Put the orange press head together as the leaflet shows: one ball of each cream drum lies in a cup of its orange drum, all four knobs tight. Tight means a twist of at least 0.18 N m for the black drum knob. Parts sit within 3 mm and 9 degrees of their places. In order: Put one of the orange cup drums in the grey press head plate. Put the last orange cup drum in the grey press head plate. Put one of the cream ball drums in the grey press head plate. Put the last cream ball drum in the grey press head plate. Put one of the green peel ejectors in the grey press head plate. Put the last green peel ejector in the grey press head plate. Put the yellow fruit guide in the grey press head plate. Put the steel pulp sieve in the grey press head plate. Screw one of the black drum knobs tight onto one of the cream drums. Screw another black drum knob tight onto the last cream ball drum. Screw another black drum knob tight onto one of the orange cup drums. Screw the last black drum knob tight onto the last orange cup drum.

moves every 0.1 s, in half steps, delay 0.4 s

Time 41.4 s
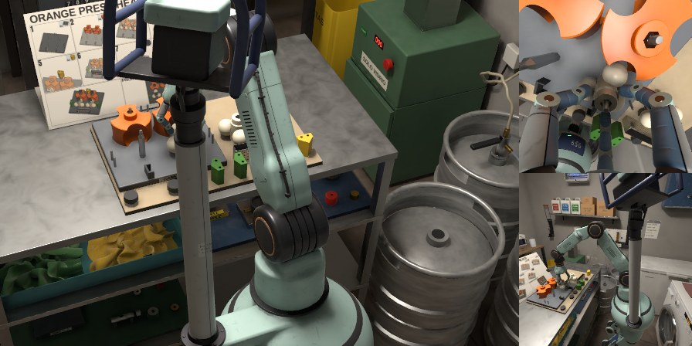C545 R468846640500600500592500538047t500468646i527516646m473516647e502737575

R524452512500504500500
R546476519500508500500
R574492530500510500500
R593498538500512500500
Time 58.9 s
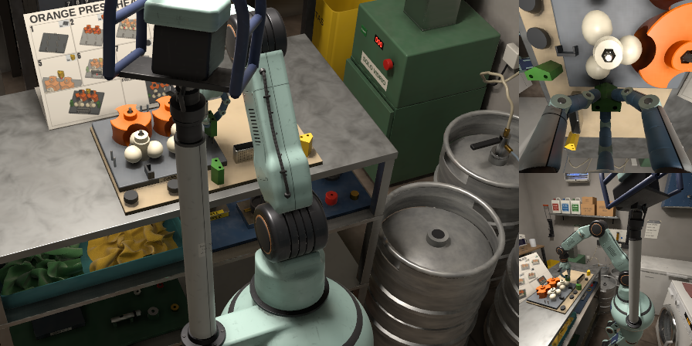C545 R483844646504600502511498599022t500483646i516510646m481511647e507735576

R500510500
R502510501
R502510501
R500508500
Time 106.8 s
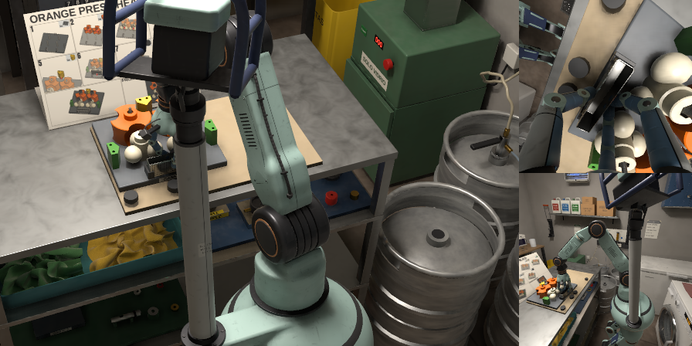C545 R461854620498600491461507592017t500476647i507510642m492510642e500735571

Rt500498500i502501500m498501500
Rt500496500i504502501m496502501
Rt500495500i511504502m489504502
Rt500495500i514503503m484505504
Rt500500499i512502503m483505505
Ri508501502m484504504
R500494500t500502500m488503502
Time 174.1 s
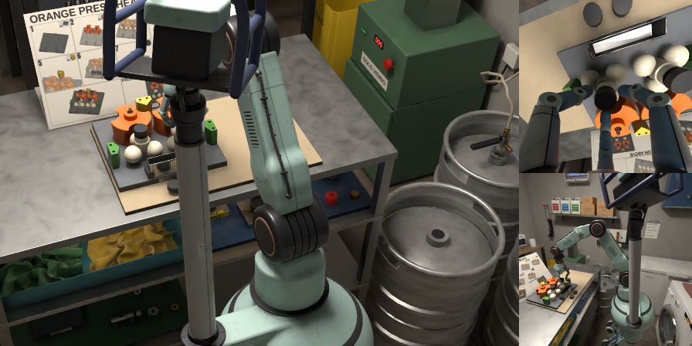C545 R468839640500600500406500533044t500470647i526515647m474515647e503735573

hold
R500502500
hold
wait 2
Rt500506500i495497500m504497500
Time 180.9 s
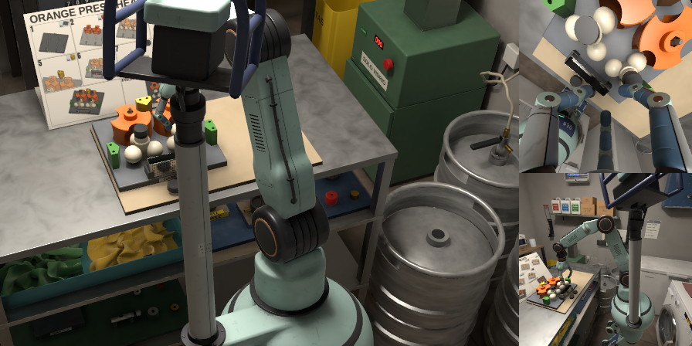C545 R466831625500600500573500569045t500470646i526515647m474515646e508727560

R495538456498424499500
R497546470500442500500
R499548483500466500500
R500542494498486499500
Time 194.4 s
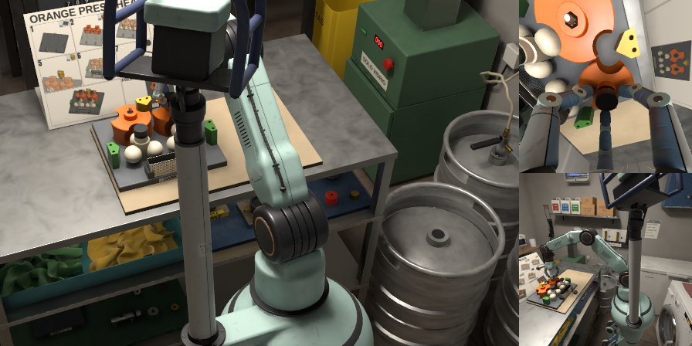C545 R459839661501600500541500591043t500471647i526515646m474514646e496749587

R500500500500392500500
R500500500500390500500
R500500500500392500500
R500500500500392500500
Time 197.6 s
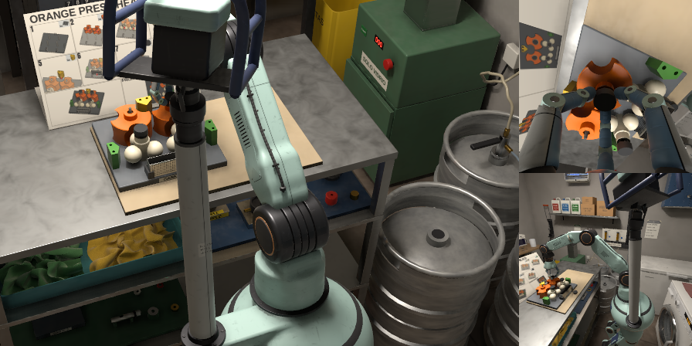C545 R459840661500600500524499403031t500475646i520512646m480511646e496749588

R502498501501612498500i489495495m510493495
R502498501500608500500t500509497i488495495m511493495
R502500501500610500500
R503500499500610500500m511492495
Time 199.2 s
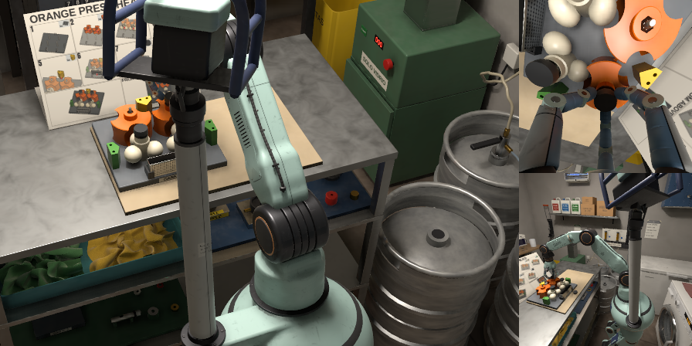C545 R459840661500600500477500597030t500477646i520512646m480512646e496749588

R501498498500610500500
R501498498500610500500
R501498498500610500500
R499498497500608500500
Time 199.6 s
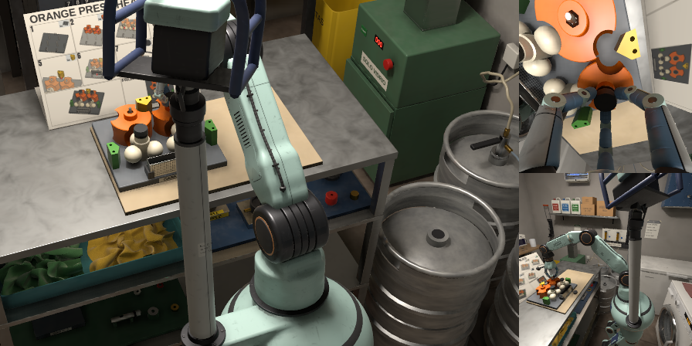C545 R459840661501600500556500583030t500477646i520512646m480512646e496749588

R499498497500610500500
R499498497502608501500
R498498499501608498500
R500498500501602498500
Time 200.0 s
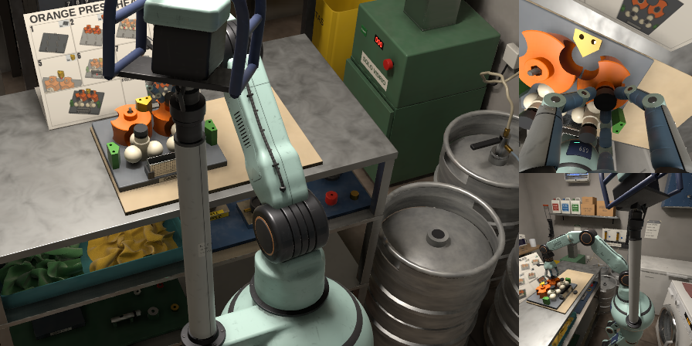C545 R459840661500600499599500514030t500476646i520511646m480512646e496749588

R500498500500566500500
hold
Rt500507497i489496495m509494496
Rt500505498i491497496m507495497
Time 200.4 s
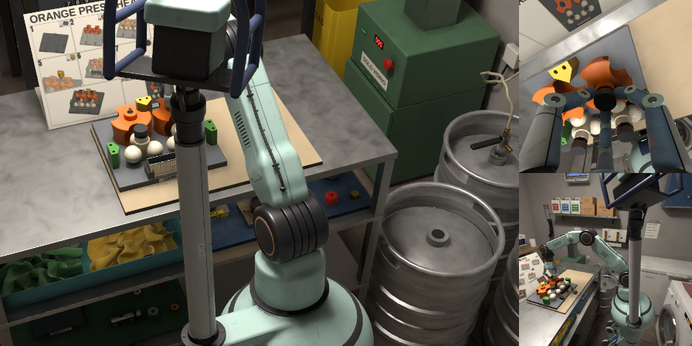C545 R459840661501600499577499437030t500476646i520511646m480512646e496749588

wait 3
R501496498
hold
hold
R500498500t500504499i493498498m505496498
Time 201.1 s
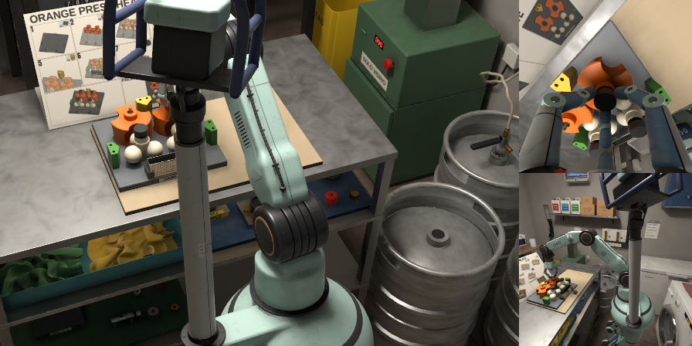C545 R459840661500600500565500424031t500476646i520512646m480511646e496749588

Rt500501499i498499499m502499499
R500498500500498500500t500499500i501501500m499501500
R500500500500490500500t500497500i503502500m497502500
R500500500500452500500t500496500i504502500m496502500
R500500500500412500500
R500500500500396500500m497501500
R500500500500390500500i501501500m498501500
R500500500500392500500i501501500
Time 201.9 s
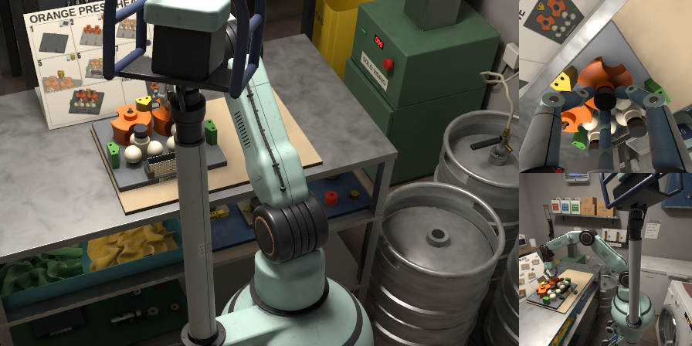C545 R459840661500600500567500426035t500474646i522513647m478513647e496749588

R500500500500394500500
R500500500500394500500t500499500
R500500500500392500500
R500500500498392499500
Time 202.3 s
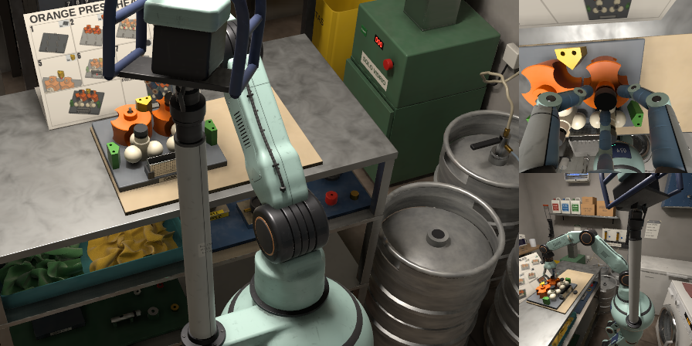C545 R459840661500600500600500491042t500471646i525514647m475514647e496749588

R500500500498390499500
R500502500499392502500
R500500500499390502500
R500500500500392500500
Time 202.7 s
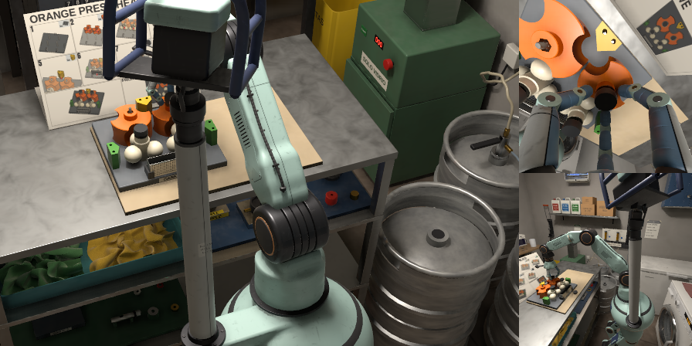C545 R459840661500600500575499566044t500470646i526515647m474515647e496749587

R500500500500392500500
R500500500500392500500
R500500500500392500500
R500500500498392499500
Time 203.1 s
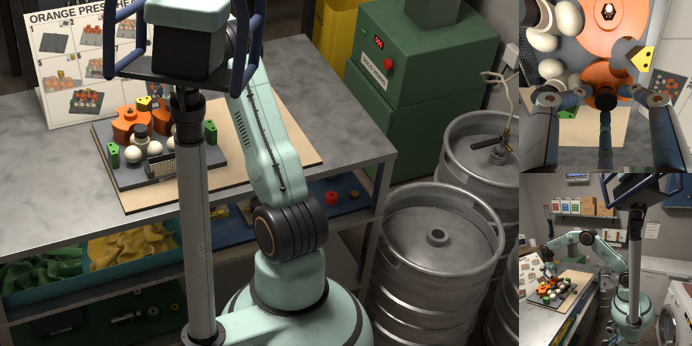C545 R459840661500600500500500600044t500470646i526515647m474515647e496749588

R500500500498392499500
R500500500500392500500
R500500500500390500500
R500500500500392500500
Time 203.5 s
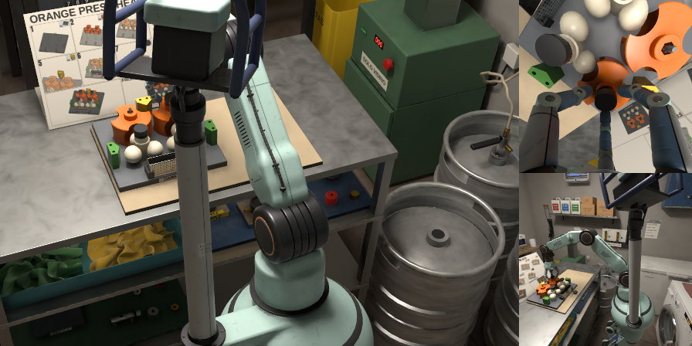C545 R459840661500600500427500568044t500470646i526515647m474515647e496749588

R500500500500392500500
R500500500500390500500
R500500500500392500500
R500500500500392500500
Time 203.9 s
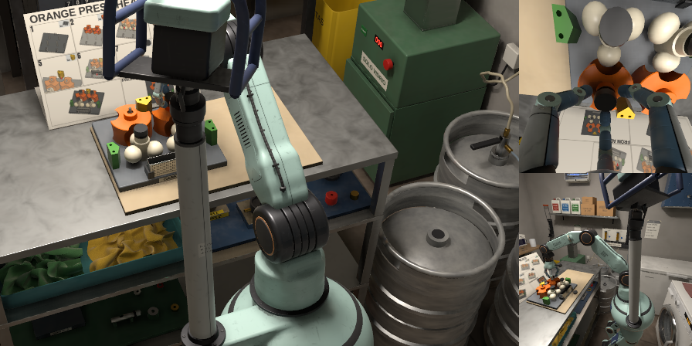C545 R459840661500600500400500491044t500470646i526515647m474515647e496749588

R500500500500392500500
R500500500500390500500
R500500500500398500500
R500500500500436500500
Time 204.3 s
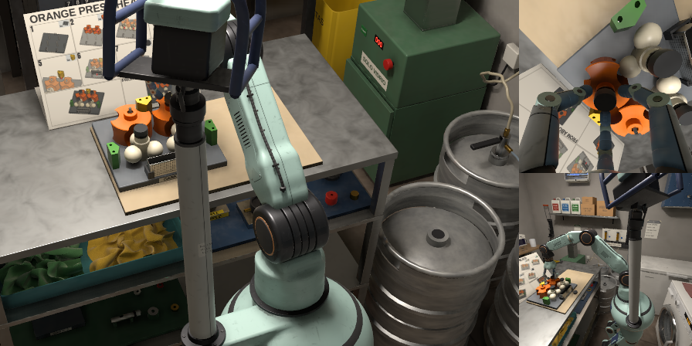C545 R459840661500600500439500421044t500470646i526515647m474515647e496749588

hold
R500500500500496500500
hold
hold
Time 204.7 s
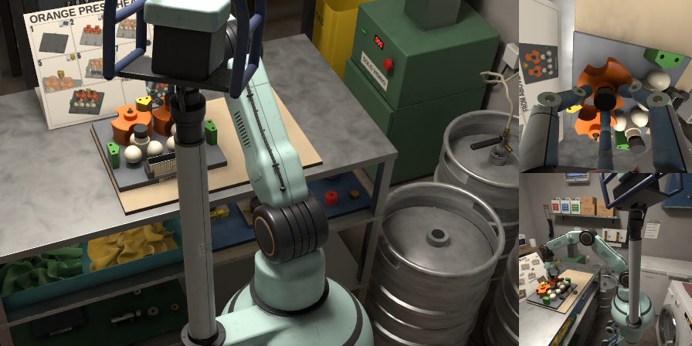C545 R459840661501600500515500401044t500470646i526515647m474515647e496749588

hold
hold
hold
hold
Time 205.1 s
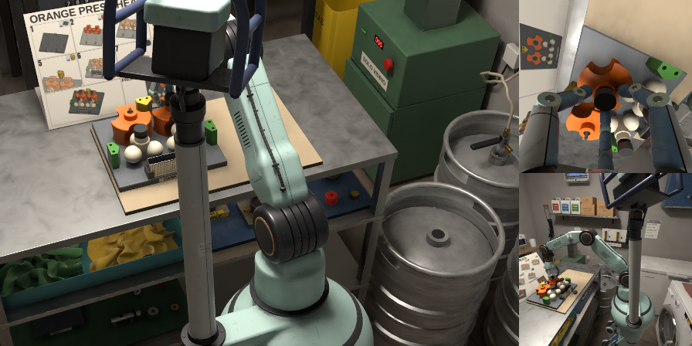C545 R459840661501600500525500403044t500470646i526515647m474515647e496749588

hold
Rt500504500i496497500m504498500
hold
Rt500504500i496498500m504498500
Rt500504500i495498500m504498500
Rt500504500i495498500m504498500
Rt500500501i499500500m501500500
R498502499t500503499i495497498m505497498
Rt500507497i490494495m510494495
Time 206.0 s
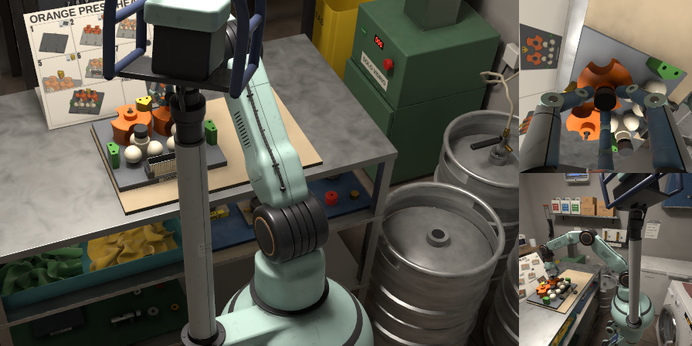C545 R459840661501600500524500403035t500474646i522512647m478513647e496749588

Rt500510496i487492494m513493494
R500500500
R500500500500526500500t500509496m511494495
R500500500500570500500
R500500500500600500500m510493495
R502500501500608500500
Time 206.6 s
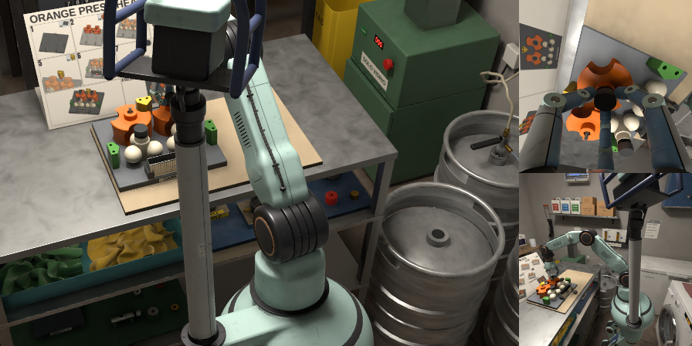C545 R459840661501600500524500403031t500476646i520512647m480512646e496749588

R502500501500610500500
R500500500500608500500
R501500498500610500500
R501498498500610500500
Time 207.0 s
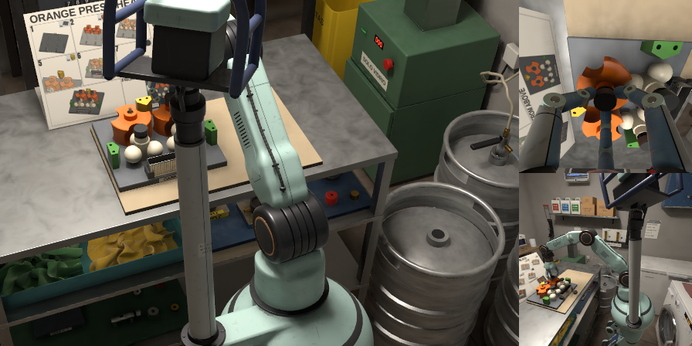C545 R459840661501600500480500402031t500476646i521511646m481512646e496749588

R501498498500608500500
R501500498501608498500
R501500498501610498500
R500498500500610500500
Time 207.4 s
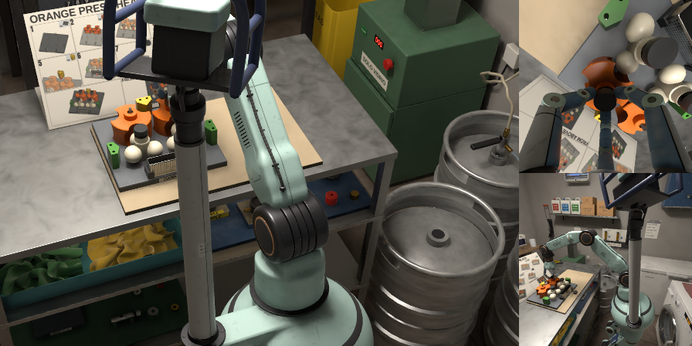C545 R459840661500600500414500449031t500476646i520511646m480512646e496749588

R501498498500610500500
R501500498500610500500i488494494m511492495
R501500498500610500500
R501498498500608500500
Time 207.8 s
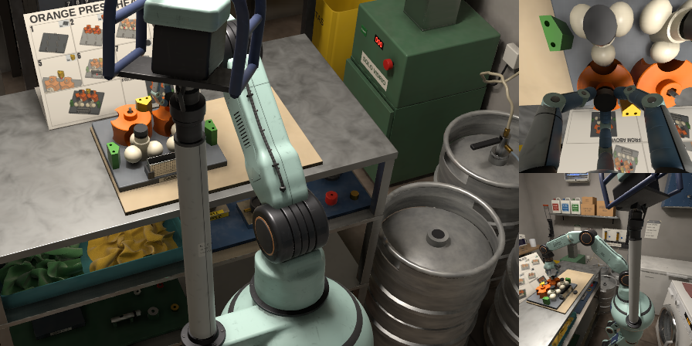C545 R459840661501600500404501529031t500476646i520511646m480512646e496749588

R501498498500610500500
R501498498500608500500
R501498498500608500500
R501498498501610498500
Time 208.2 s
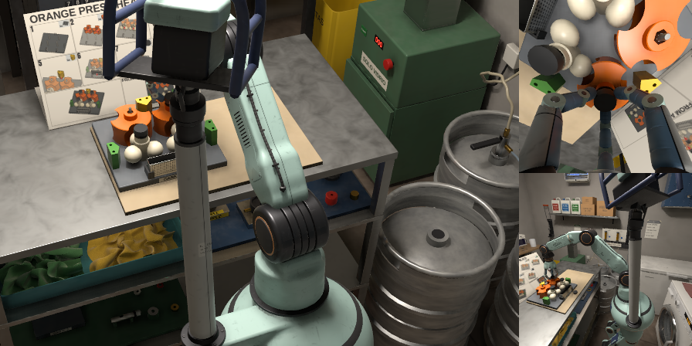C545 R459840661500600500457500590030t500476646i520511646m480512646e496749588

R501498498501608498500
R501498498500608500500
R501498498500610500500
R500498500500608500500
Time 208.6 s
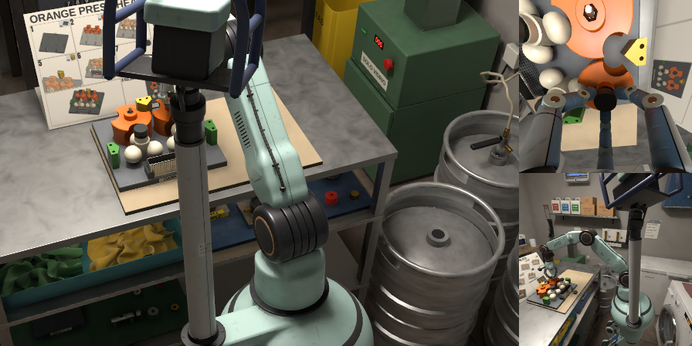C545 R459840661500600500538500592030t500476646i520511646m480512646e496749588

R500498500502610501500
R501498498502610501500
R501498498500610500500
R500498500500608500500
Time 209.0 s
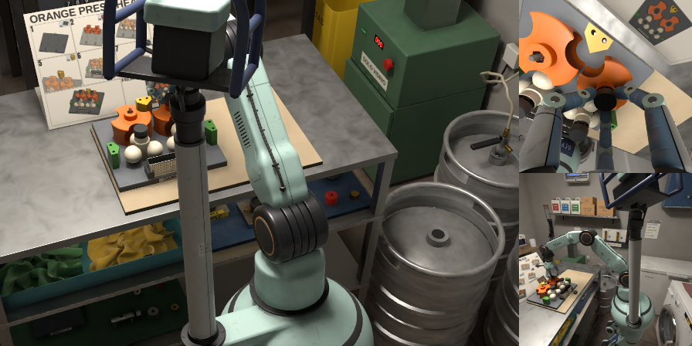C545 R459840661501600499594500534030t500476646i520511646m481511646e496750588

R500498500501584498500i487495495m509493496
R500498500500540500500
R500498500500508500500
hold
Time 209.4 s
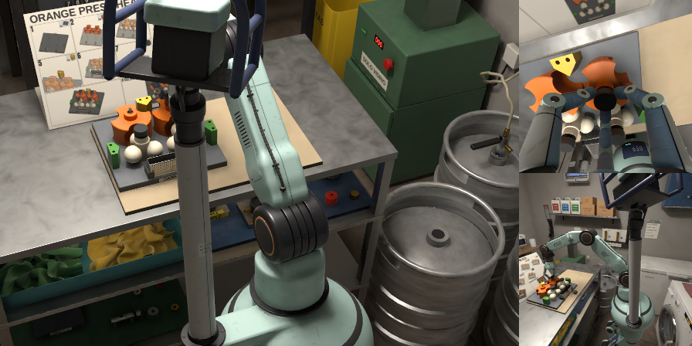C545 R459840661500600500588500453030t500476646i520511646m480511646e496749588

R500498500500500500500
Rt500504499i494497498m505497498
Rt500499500i500499500m501500500
R502500501500498500500t500498500i502501500m498501500
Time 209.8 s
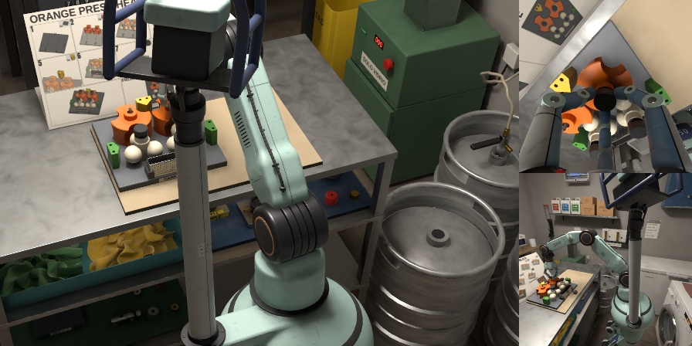C545 R459840661500600500565500424030t500476646i520511646m480511646e496749588

Rt500496500i503502500m497502500
R500502500500474500500i503502500m497502500
R500502500500432500500
R500500500500404500500i503502500m498501500
R500498500500396500500m498501500
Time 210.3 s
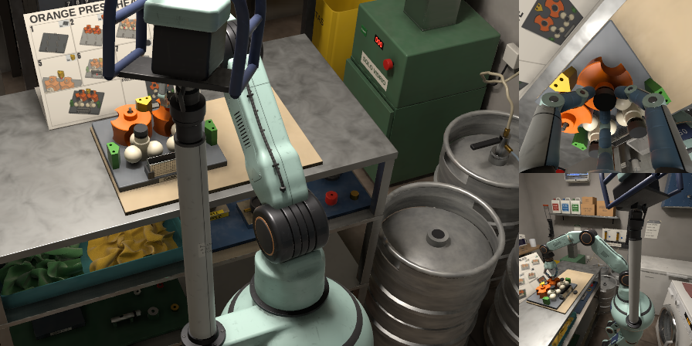C545 R459840661500600500565500424035t500474646i521512647m478512647e496749588

R500498500500396500500t500499500
R500500500500396500500m499501500
R500500500500396500500
R500500500500398500500
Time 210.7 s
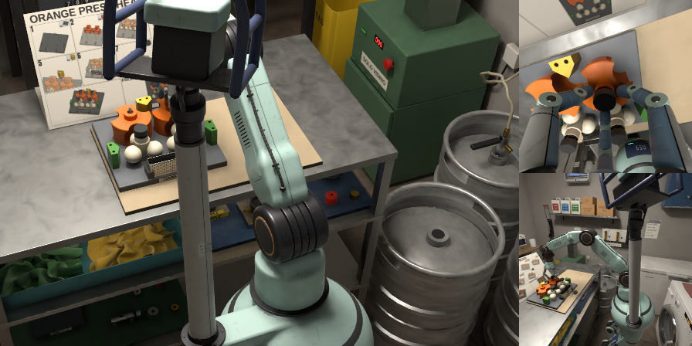C545 R459840661500600500595499468041t500471646i525514647m475514647e496749588

R498500499498398499500
R498500499498396499500
R500500500499398502500
R500500500499396502500
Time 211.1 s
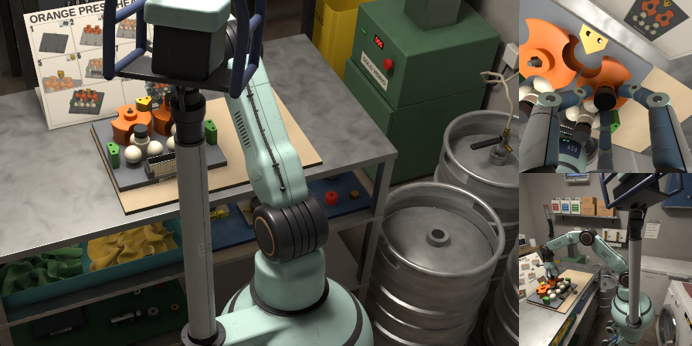C545 R459840661501600500589499545043t500470646i526515647m474515647e496749588

R500500500500396500500
R500502500500396500500
R500500500498396499500
R500500500498396499500
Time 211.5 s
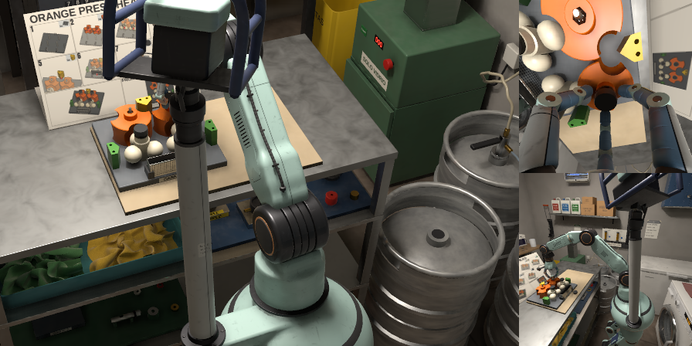C545 R459840661500600500531500595043t500470646i526515647m474515647e496749588

R500500500500396500500
R500500500500396500500
R500500500500420500500
R500500500500464500500
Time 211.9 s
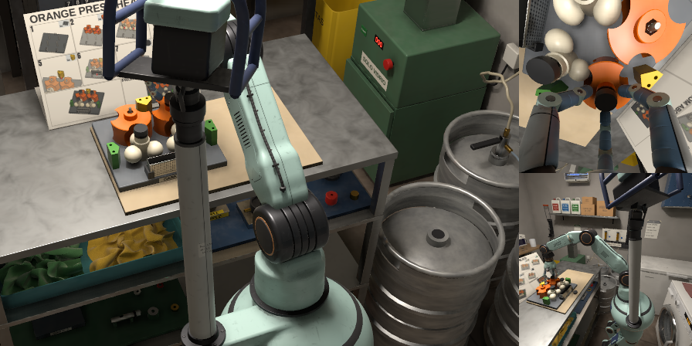C545 R459840661500600500453501588043t500470646i526515647m474515647e496749588

R500500500
R500500500500500500500
hold
hold
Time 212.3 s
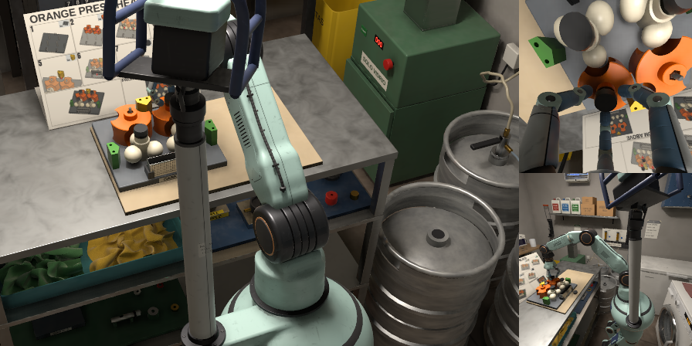C545 R459840661500600500409500542043t500470646i526515647m474515647e496749588

Rt500504500i495497500m505498500
hold
Rt500504500m505498500
Rt500504500i495497500m505497500
Rt500504500i495497500m505497500
Rt500504500i500500499m500500499
R500502500500520500500t500503499i494497497m506497497
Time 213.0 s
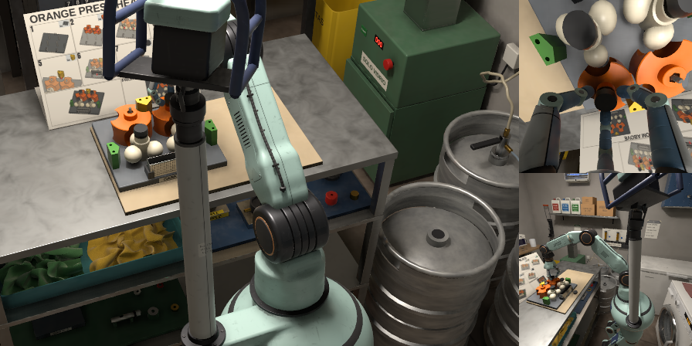C545 R459840661500600500409500541037t500473646i523513647m477513647e496749588

R500502500500558500500t500508497i487493494m513493494
R500500500500584500500t500513494i481490491m518488491
R501500498500592500500t500513494i481490491m518488491
R501500498500592500500
R501498498500590500500
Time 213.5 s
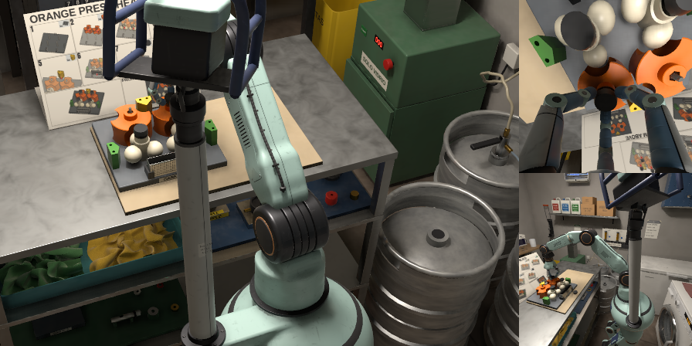C545 R459840661500600500412500547032t500477647i521512647m479513647e496749588

R501498498500590500500
R501498498500592500500
R501498498500592500500
R501498498500592500500
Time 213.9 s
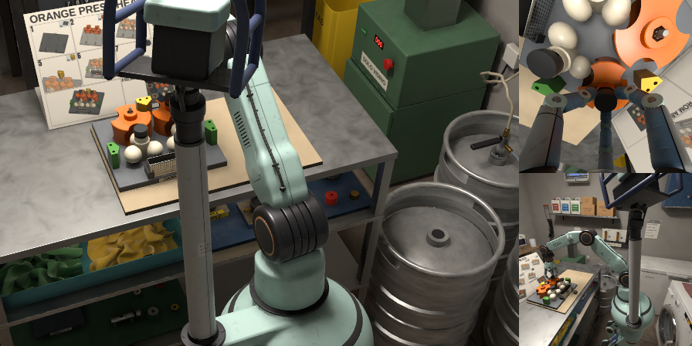C545 R459840661500600500460500592029t500478646i520511646m481512646e496749588

R501498498500582500500i480491490
R500498500500564500500
R500498500500552500500
R501498498500548500500
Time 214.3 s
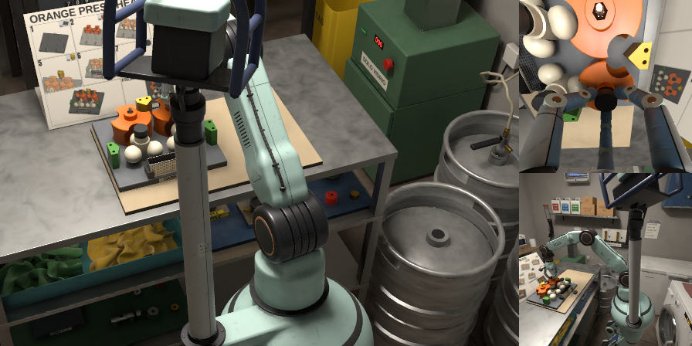C545 R459840661500600500527500596029t500478646i520511646m481512646e496749588

R501498498500548500500
R501498498500548500500
R501498498500546500500i480492490m516488491
R500498500500546500500
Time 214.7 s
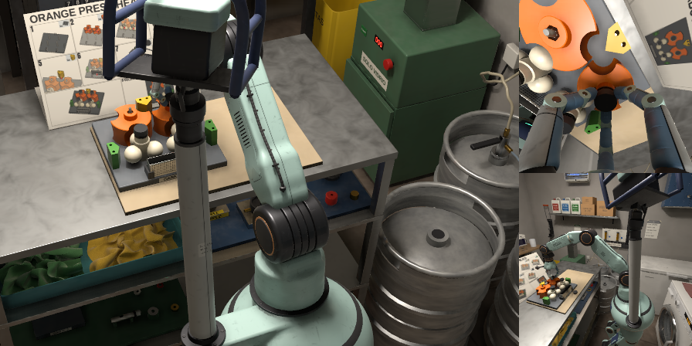C545 R459840661500600500572500569029t500478646i520511646m481512646e496749588

R500498500500548500500
R500496500500548500500i479494490m515487491
R500496500500550500500
R500498500500550500500m514485491
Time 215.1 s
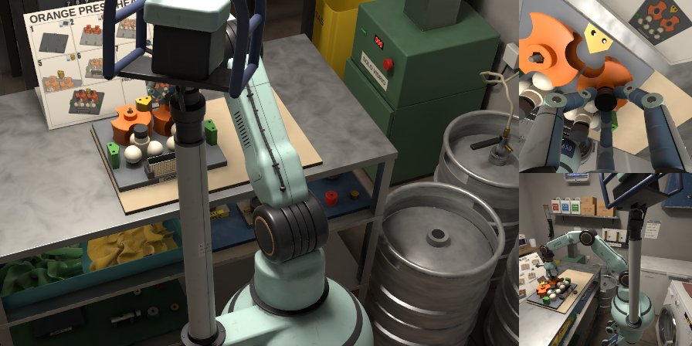C545 R459840661500600500592500539029t500478646i521510646m482513646e496749588

R501496498500542500500
R501496498500528500500i478496490m513484491
R500500500500498500500i477498491
Rm512482492
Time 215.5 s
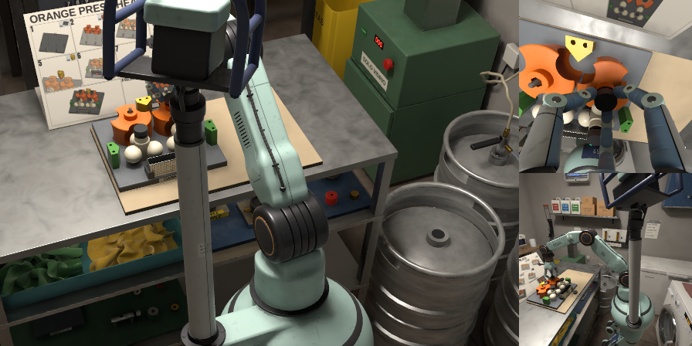C545 R459840661500600500600500504029t500477646i521509646m482513646e496749588

hold
hold
hold
Rt500512495i481495492m514487492
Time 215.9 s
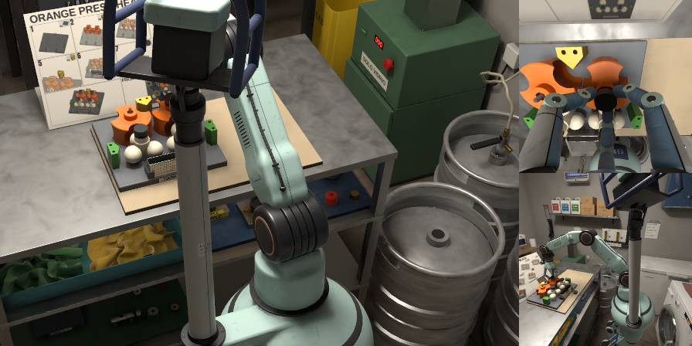C545 R459840661500600500599500487029t500477646i521509646m482514646e496749588

Rt500505498i491499497m506493497
Rt500499500i500501500m499500500
Rt500497500i502502500m497501500
Rt500496500i503503500m496502500
Rt500494500i505505500m493502500
Ri504505500m494501500
Ri502503500
hold
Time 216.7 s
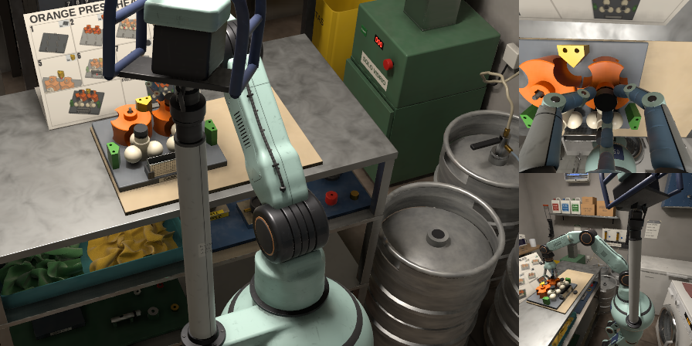C545 R459840661500600500599500489033t500475646i523510647m481515647e496749588

R500492500
R500482500m500499500
R501470496500498500500
R502458492500492500500
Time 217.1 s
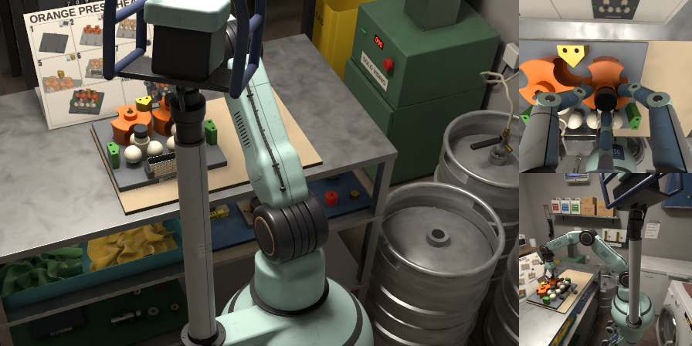C545 R459840661500600500599500488045t500470646i527515647m474516647e496749588

R506460481500474500500
R511478464500452500500
R518492445500432500500
R521498433500416500500
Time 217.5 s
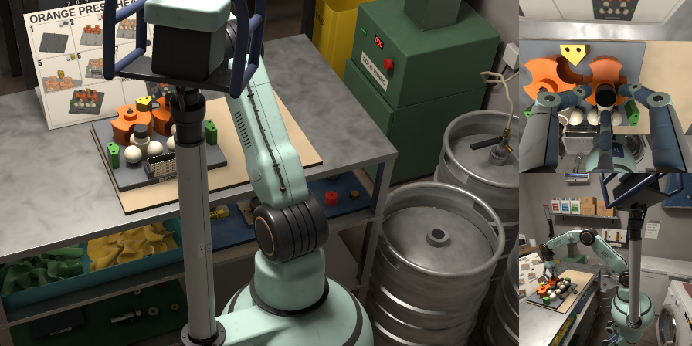C545 R459837661500600500599500489045t500469646i527515647m474515647e497748587

R525500426500408500500
R527500427498406499500
R527498427498406499500
R525500426500406500500
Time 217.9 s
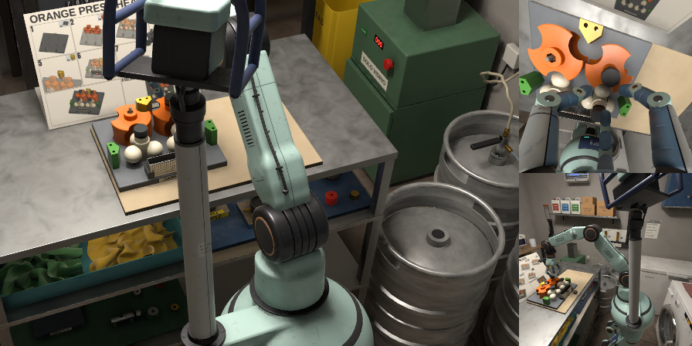C545 R461831653500600500597500522045t500469646i527515647m474515647e500741580

R524502424500404500500
R524504424498406499500
R524516426498408499500
R525530428498410499500
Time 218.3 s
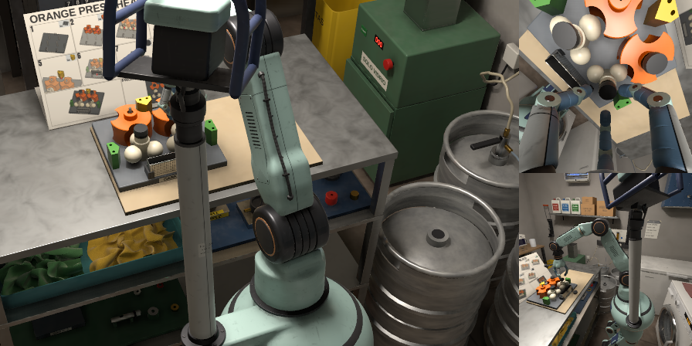C545 R467831637500600500559500580045t500469646i527515647m474515647e505731568

R521538440499424497500
R514542456498442499500
R508542475498466499500
R504538489500484500500
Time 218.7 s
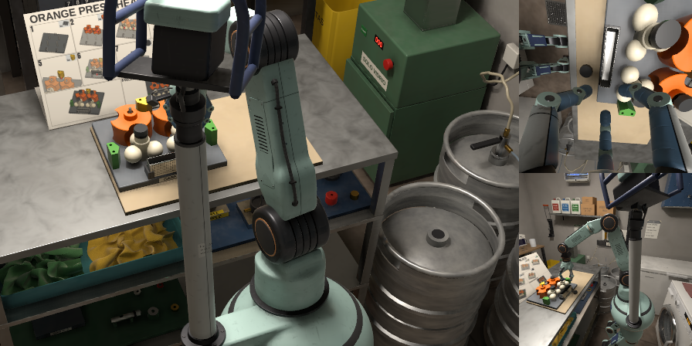C545 R472833620499600501492499600045t500469646i527515647m474515647e511725556

R501526498
R500514500
hold
R500502500
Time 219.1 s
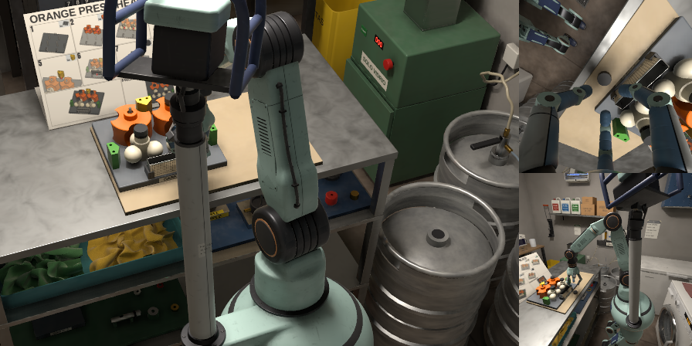C545 R476842610500600500449500586045t500469646i527515647m474515647e512724554

hold
hold
R500502500
R500508500
